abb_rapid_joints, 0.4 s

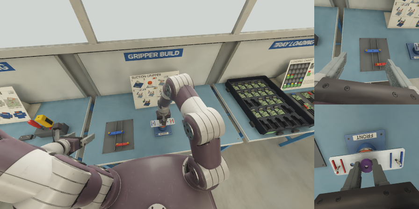R joints -11 37 37 86 -2 18 10, 437 -116 115, 1 -1 -100, -5 100 -1, 29. L joints 60 -1 30 138 94 39 20, 308 337 307, 66 -12 -75, -20 -98 -1, 94. Torso joints 905. Base. Camera 15 -9 893, 60 -9 -80, -15 -99 0
T_ROB_R: MoveAbsJ [-11.2,37.2,37.4,86.2,-2.2,18.5,10.3], vmax, fine, tool0;
T_ROB_R: g_MoveTo 29.0;
T_ROB_L: MoveAbsJ [60.2,-1.2,29.9,137.6,93.6,39.1,19.6], vmax, fine, tool0;
T_ROB_L: g_MoveTo 94.0;
Set_torso [904.7];
Set_base [0.0,0.0,0.0];

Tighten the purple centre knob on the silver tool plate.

T_ROB_R: MoveAbsJ [-11.1,37.0,37.9,86.0,-1.0,17.9,61.2], vmax, fine, tool0;
T_ROB_R: g_MoveTo 21.1;
Set_base [-0.1,0.0,0.0];
